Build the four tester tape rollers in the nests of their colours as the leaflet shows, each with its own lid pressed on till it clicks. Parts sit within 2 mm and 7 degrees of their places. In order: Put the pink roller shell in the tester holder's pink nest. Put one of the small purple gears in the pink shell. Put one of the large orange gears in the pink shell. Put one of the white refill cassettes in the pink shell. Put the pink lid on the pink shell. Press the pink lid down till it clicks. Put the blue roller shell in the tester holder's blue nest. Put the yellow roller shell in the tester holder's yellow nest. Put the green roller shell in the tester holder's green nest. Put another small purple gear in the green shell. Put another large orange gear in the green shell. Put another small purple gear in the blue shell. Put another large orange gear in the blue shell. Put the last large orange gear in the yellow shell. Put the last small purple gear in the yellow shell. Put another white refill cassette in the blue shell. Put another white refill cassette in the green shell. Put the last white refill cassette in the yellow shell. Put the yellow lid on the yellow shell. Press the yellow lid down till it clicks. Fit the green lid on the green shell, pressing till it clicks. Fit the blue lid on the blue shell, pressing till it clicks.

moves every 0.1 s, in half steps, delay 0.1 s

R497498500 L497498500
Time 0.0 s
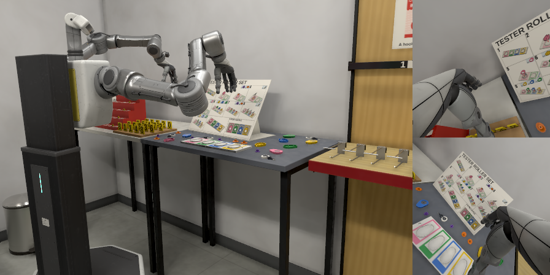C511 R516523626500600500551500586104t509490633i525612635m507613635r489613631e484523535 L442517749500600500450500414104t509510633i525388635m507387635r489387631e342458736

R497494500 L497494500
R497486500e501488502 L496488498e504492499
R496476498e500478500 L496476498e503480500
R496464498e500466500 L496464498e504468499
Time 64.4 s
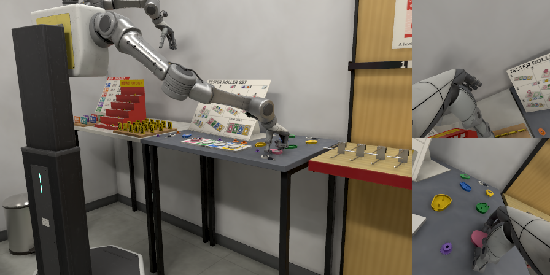C511 R569588594494599510585500552022t515523622i517576623m507547579r489544570e472510546 L442464749500600500450500414104t509510633i525388635m507387635r489387631e342405736

R497472500t500509499i501491498m500500497r500500497
R497468500t500509498m500500497r500500497
R496470498t500509498m500500497r500500497
R497476500t500509498i501491497m500500497r500501497
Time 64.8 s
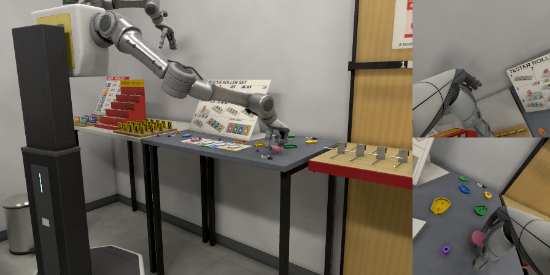C511 R569583594494599510585500552020t515524622i517575623m507547574r489544566e472508544 L442464749500600500450500414104t509510633i525388635m506387635r489387631e342405736

R497484500t500509498m500500497r500501497
R497490500
Rt500509498m500500497r500501497
hold
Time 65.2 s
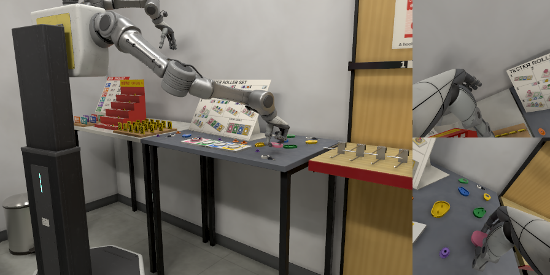C511 R569581594494599510585500552020t515525622i517575623m507547571r489545563e472507543 L442464749500600500450500414104t509510633i525388635m507387635r489387631e342405736

Rt500509498m500501497r500501498
Rt500509498r500501499
R497492500t500509498
R496486501t500509499
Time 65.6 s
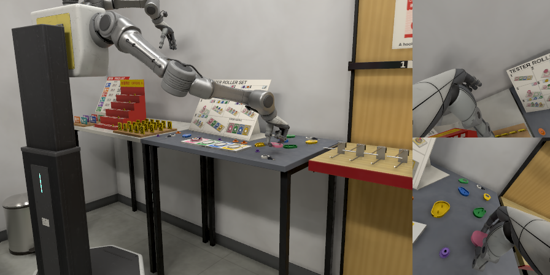C511 R569581594494599510585500552021t515525622i517575623m507548568r489546560e472507543 L442464749500600500450500414104t509510633i525388635m507387635r489387631e342405736

R490480503500502500500
R482476506500506500500t500509498
R469474512500510500500t500509498
R458476518500512500500
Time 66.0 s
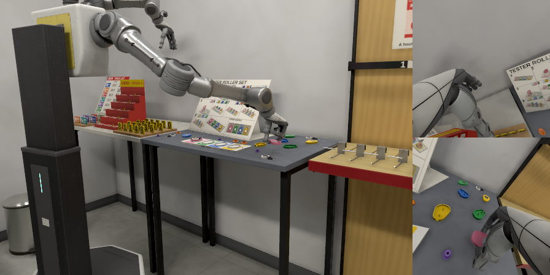C511 R567577595494599510587500550021t515525622i517575623m507548568r489546560e471506540 L442464749500600500450500414104t509510633i525388635m507387635r489387631e342405736

R450480523500516500500
R444484525500518500500
R443486527500518500500
R443486527500518500500
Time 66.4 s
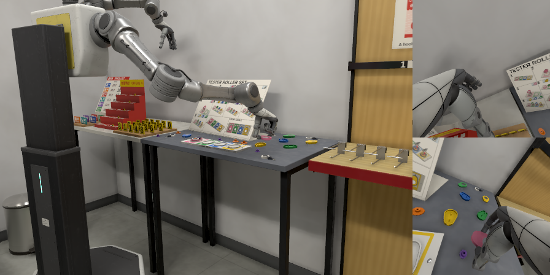C511 R557573600496599511592500539021t515525622i517575623m507548568r489546560e463511536 L442464749500600500450500414104t509510633i525388635m507387635r489387631e342405736

R443486527501518502500t500509498
R441486528501518502500t500509498
R439488532500520500500t500509498
R436492538500520500500t500508498
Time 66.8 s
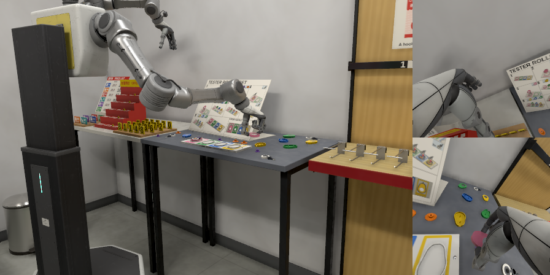C511 R545571605497599512596500527021t515525622i517575623m507548568r489546560e454518536 L442464749500600500450500414104t509510633i525388635m507387635r489387631e342405736

R432500549500522500500t500508498
R428506562500524500500t500508498
R423510571498528501500t500509499e466560562
R420514577498528501500t500509499
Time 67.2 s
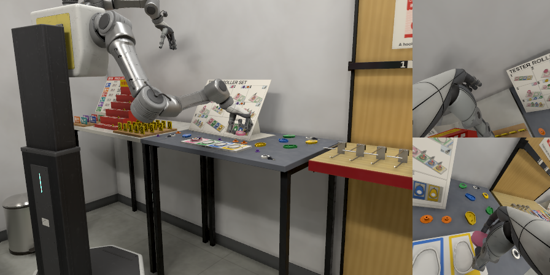C511 R532571616500599512600499510021t515525622i517575623m507548568r489546560e445529542 L442464749500600500450500414104t509510633i525388635m507387635r489387631e342405736

R420516580498528501500t500509499
R418516581501528502500t500509498
R415514581501532502500t500509498
R414512579498534501500t500509498e457544600
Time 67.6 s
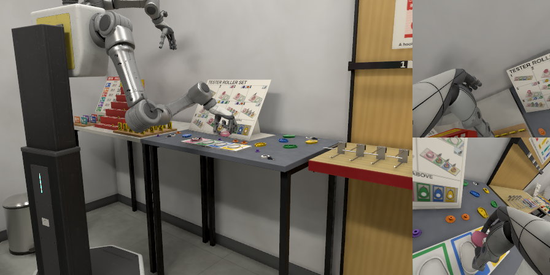C511 R516574632502599513599500489021t515525622i517575623m507548568r489546560e436541558 L442464749500600500450500414104t509510633i525388635m507387635r489387631e342405736

R413508578498538501500t500508498e457538605
R413504575498542501500t500508498e458532606
R411502572498544501500t500508498e474522598
R413502568498544501500t500508498e476514594
